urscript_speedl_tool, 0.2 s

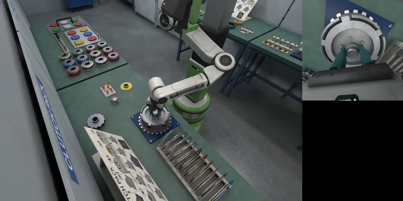R 31 773 574, 0 100 0, 91 0 -41, 41. Base. Camera 1721, 1 75 66, 100 -1 0

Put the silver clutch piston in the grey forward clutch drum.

speedl(in_tool([0.000, 0.000, 0.023, 0.00, 0.00, 0.00]), a=5)
rq_move(170)
set_base([0.000, 0.000, 0.00])
